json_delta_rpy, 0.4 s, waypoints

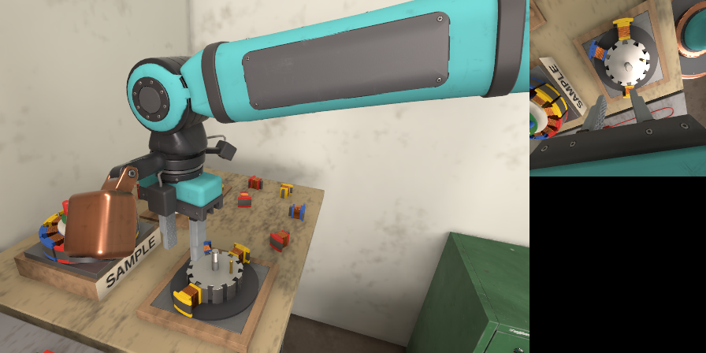R 512 110 114, 0 0 -100, -99 -11 0, 41. Base. Camera 215 364 408, 49 -77 -42, -83 -56 6

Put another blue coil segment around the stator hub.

{"arm": {"position": {"x": 91.3, "y": -46.0, "z": 8.2}, "rotation": {"roll": 0.0, "pitch": 0.2, "yaw": 18.3}}, "base": {"forward": 0.1, "left": -0.2, "turn_left": 0.0}}
